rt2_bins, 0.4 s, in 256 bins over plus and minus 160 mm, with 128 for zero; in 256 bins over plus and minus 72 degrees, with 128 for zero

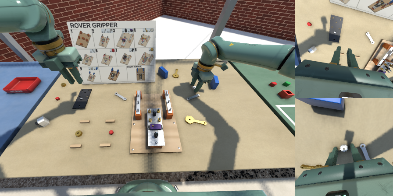R 589 -271 15, 0 0 -100, -99 -12 0, 39. L 500 271 151, 0 0 -100, 1 -100 0, 21. Base. Camera 183 -2 431, 62 -1 -78, -2 -100 0

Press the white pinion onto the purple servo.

0 128 128 128 128 128 128 234 128 128 128 128 128 128 207 128 128 128
